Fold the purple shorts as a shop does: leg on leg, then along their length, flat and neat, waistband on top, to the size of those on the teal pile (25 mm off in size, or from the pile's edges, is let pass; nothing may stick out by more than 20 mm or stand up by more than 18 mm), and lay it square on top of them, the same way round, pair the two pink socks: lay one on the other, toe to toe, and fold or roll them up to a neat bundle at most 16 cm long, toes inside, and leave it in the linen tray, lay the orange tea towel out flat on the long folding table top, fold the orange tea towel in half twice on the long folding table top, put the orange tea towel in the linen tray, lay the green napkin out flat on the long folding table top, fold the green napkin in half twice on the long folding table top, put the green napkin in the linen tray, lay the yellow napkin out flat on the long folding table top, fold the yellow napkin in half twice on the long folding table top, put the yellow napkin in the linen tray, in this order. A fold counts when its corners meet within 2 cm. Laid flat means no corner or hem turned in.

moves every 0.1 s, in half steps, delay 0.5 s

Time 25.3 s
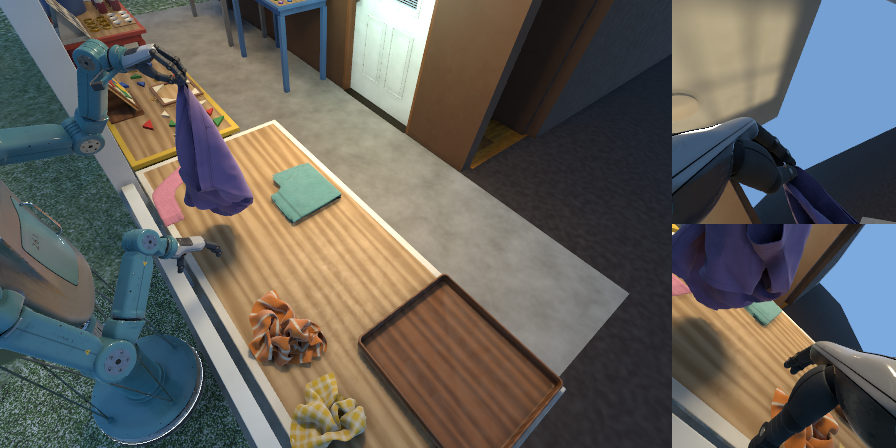C550 R399731401500600500580500560096t515488623i521606624m504606625e373709318 L400619469578562495438579503000t517457623i521444626m505447624e310670472

hold
hold
hold
hold
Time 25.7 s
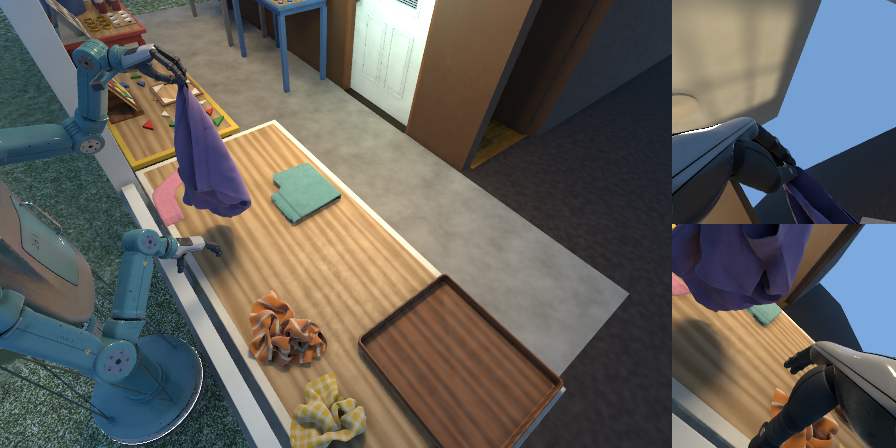C550 R399731401500600500580500560096t515488623i521606624m504606625e373709318 L400619469578562495438579503000t517457623i521444626m505447624e310670472

hold
hold
hold
hold
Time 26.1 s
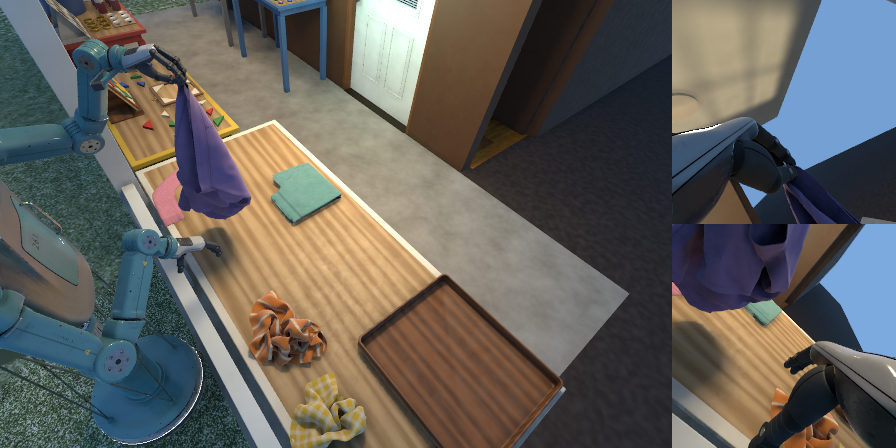C550 R399731401500600500580500560096t515488623i521606624m504606625e373709318 L400619469578562495438579503000t517457623i521444626m505447624e310670472

R498500499508502503500 L500506500
R498502499516506505500 L499514502500500503500
R498504496524510508500 L497520500e498514493
R498504496530512510500 L498522499500500503500
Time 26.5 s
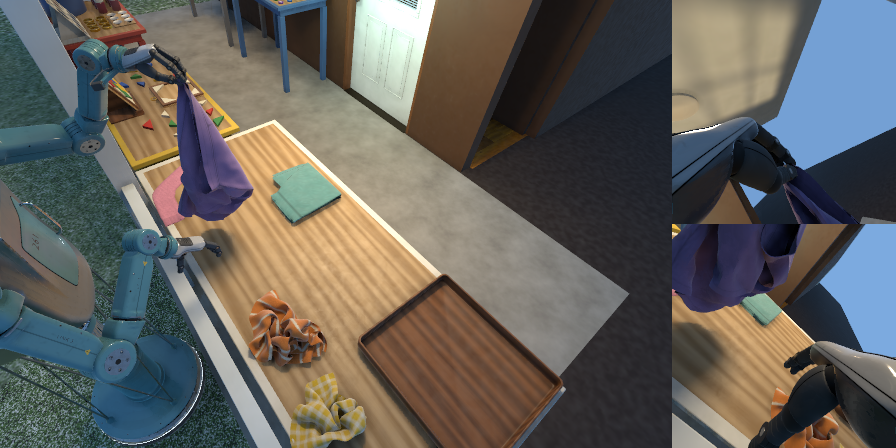C550 R399731401500600500580500560096t515488623i521606624m504606625e373709318 L400619469578562495438579503000t517457623i521444626m505447624e310670472

R497502498534514511500 L500524500502500504500
R495504496536514512500 L500526503502500504500
R495504496536512512500 L499526502499500504500
R497504498534512511500 L499526502499500504500
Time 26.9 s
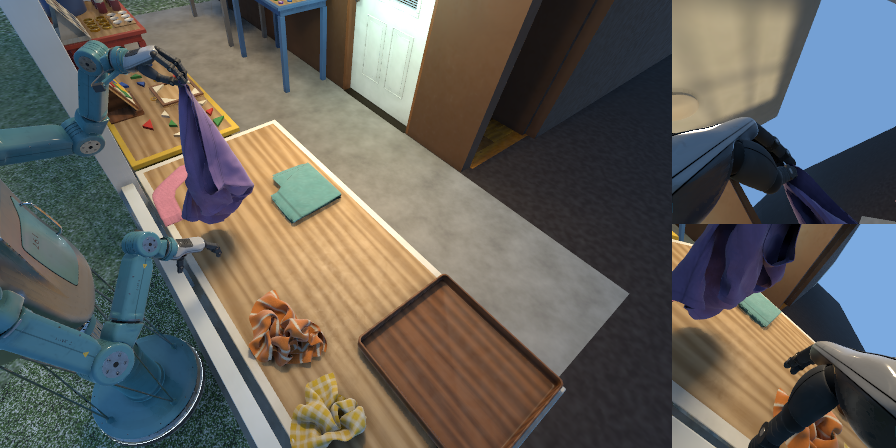C550 R399731401498600507582498558096t515488623i521606624m504606625e370710314 L400621469578563495437578503000t517457623i521444626m505447624e310672472

R497504498534514511500 L500526500502500504500
R496506499534514511500 L500526500502500504500
R496508499534514511500 L498528499
R496506499534514511500 L498526499499500504500
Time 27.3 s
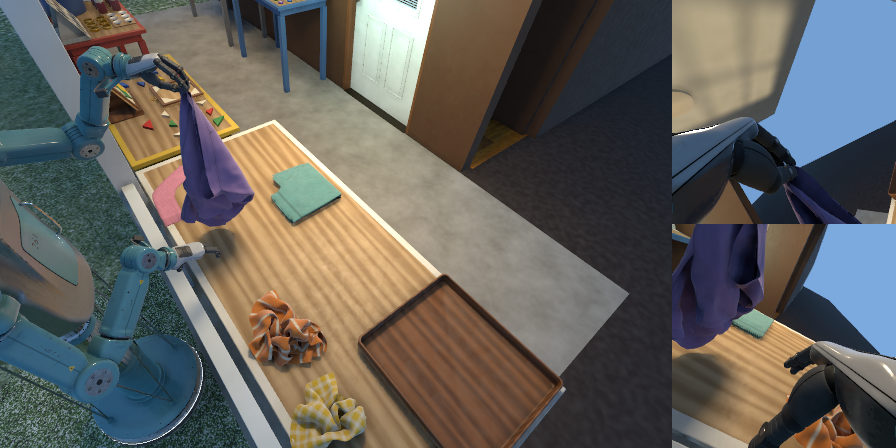C550 R398732401491594532587492548096t515488623i521606624m504606625e363712305 L400627469576565495436576504000t517457623i521444626m505447624e308675471

R496506499534514511500 L500526497
R496506499534512511500 L501526498501500506500
R494508498534512511500 L500528500
R493506500534514511500 L502526501502500504500
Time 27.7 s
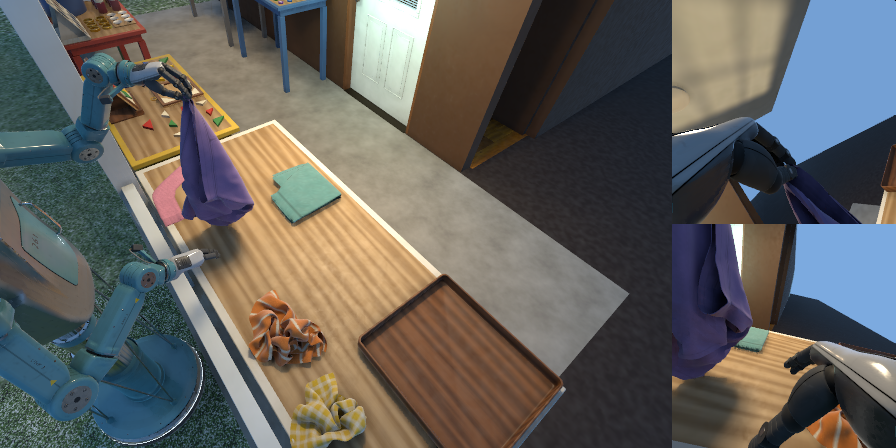C550 R397732402488583555592488537096t515488623i521606624m504606625e353713299 L400633469574567495433574504000t517457623i521444626m505447624e306678470

R493508500533514512500 L500526500500500503500
R493506500534514511500 L499526502499500504500
R493508500534514511500 L500528500
R494508501534514511500 L500526500502500504500
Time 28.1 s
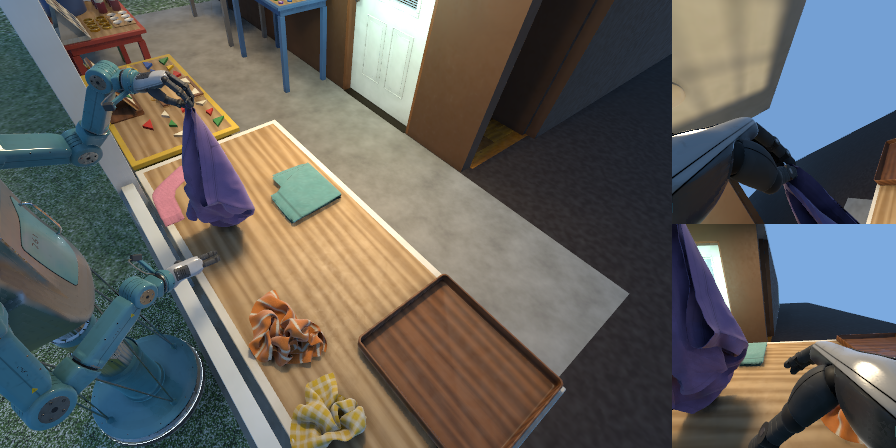C550 R397733403488565575596488525096t515488623i521606624m504606625e343713296 L400639469572569496431572504000t517457623i521444626m505447624e305680470

R494508501534512511500 L500526500502500504500
R494508501533512512500 L500526500501500506500
R494508501527510510500 L501520498
R496504499518508506500 L500512500
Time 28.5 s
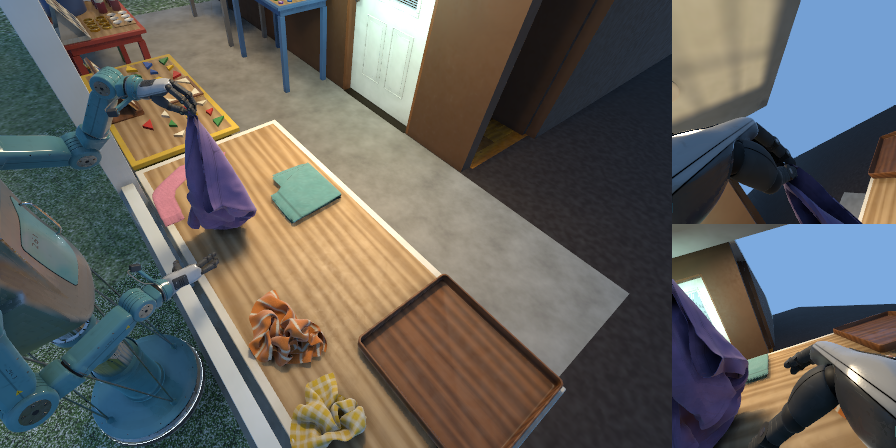C550 R395734403492544589599492513096t515488623i521606624m504606625e333714297 L400645469570571495429570504000t517457623i521444626m505447624e303683469

R497502500510504503500 L500506500
L500502500
R500500500500500500500
R500500500
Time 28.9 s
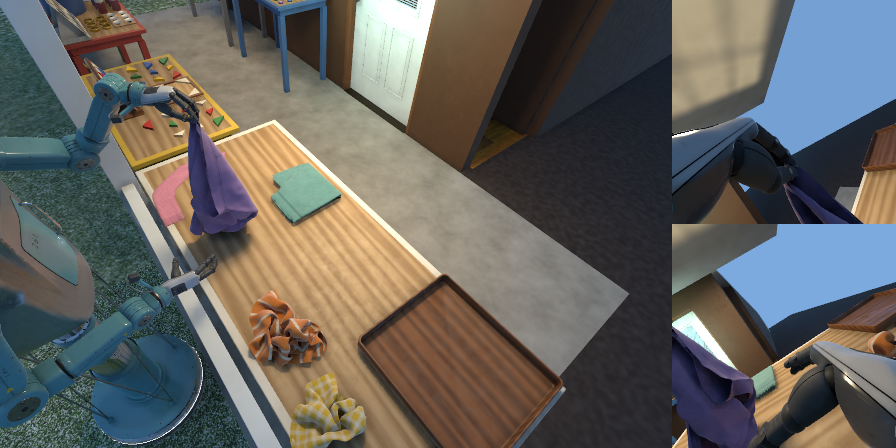C550 R394734403498521598600498503096t515488623i521606624m504606625e328714300 L400650469568573496427568504000t517457623i521444626m505447624e301685469

hold
hold
hold
hold
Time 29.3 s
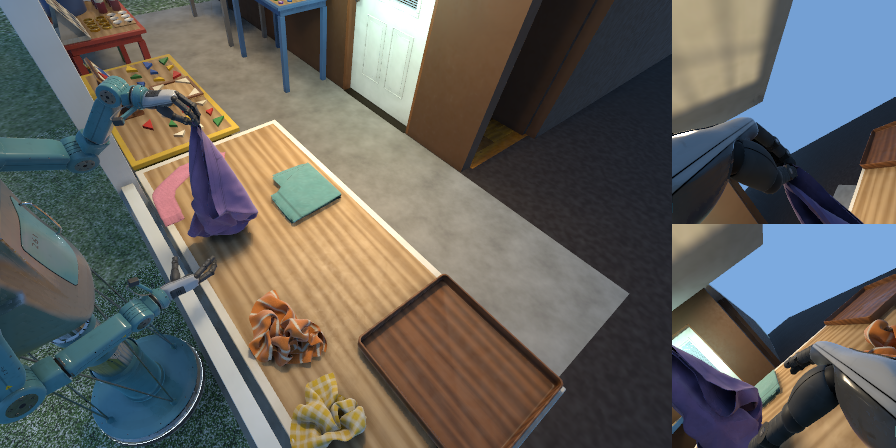C550 R394735404500514599600500500096t515488623i521606624m504606625e327714301 L400652469568573496427568504000t517457623i521444626m505447624e301685468

hold
hold
hold
hold
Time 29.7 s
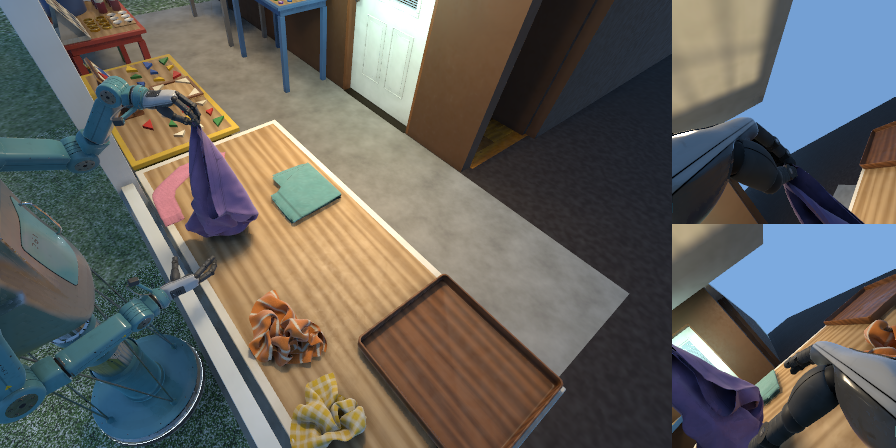C550 R394735404500515599600500500096t515488623i521606624m504606625e327714301 L400652469568573496427568504000t517457623i521444626m505447624e301685468

hold
hold
hold
hold
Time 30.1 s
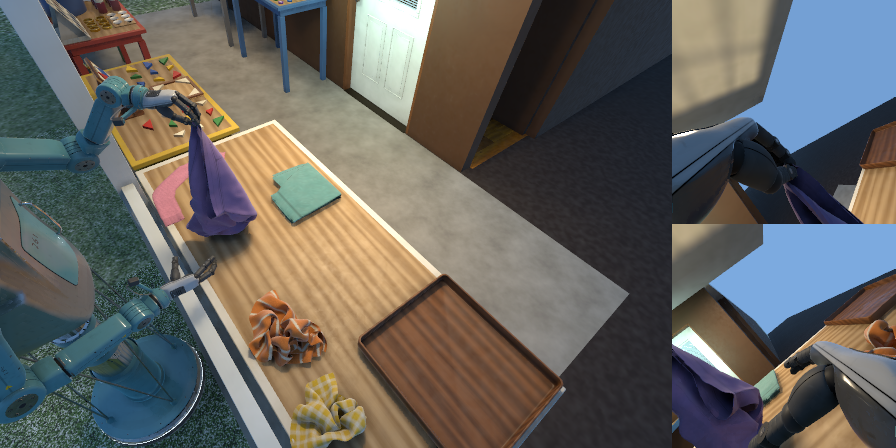C550 R394735404500515599600500500096t515488623i521606624m504606625e327714301 L400652469568573496427568504000t517457623i521444626m505447624e301685468

hold
hold
hold
hold
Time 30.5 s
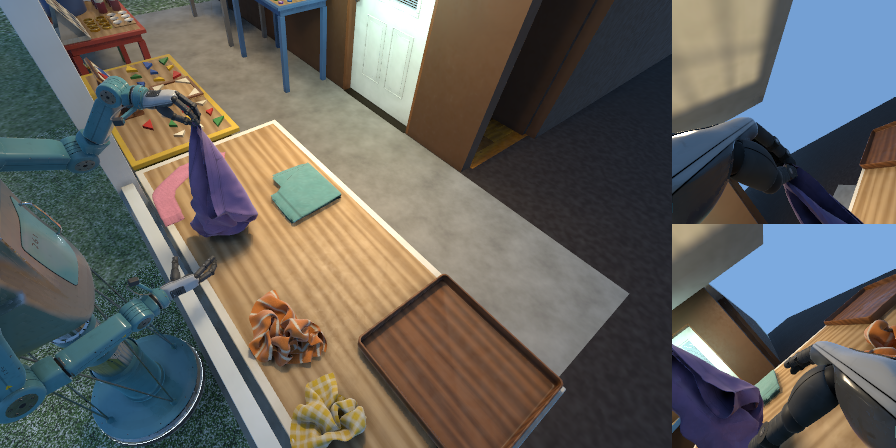C550 R394735404500515599600500500096t515488623i521606624m504606625e327714301 L400652469568573496427568504000t517457623i521444626m505447624e301685468

hold
hold
hold
hold
